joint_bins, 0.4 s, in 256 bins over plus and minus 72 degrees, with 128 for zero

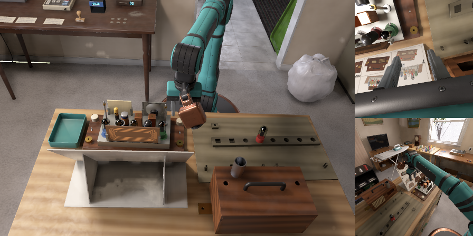R joints 23 1 84 0 95 -17, 609 -233 223, 0 0 -100, 11 99 0, 50. Camera 1328 -368 954, -68 11 -72, 11 99 5

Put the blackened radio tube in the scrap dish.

142 130 129 128 126 114 102
